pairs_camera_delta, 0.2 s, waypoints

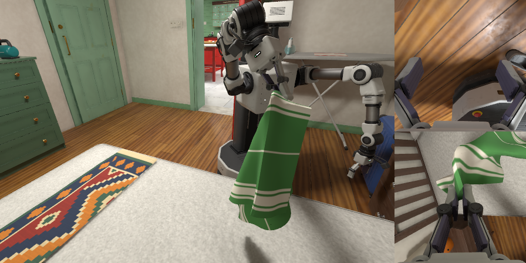R 193 -79 455, 30 92 -23, -52 36 77, 5. L 855 231 1083, 3 89 45, -94 18 -28, 96. Camera 1122, -3 -89 -45

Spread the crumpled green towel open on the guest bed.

R: position x=+5 y=-26 z=-13 rotation rx=-3.4 ry=-0.1 rz=-0.7 grip=-1 | L: position x=+0 y=+0 z=+0 rotation rx=-0.1 ry=+0.0 rz=+0.0
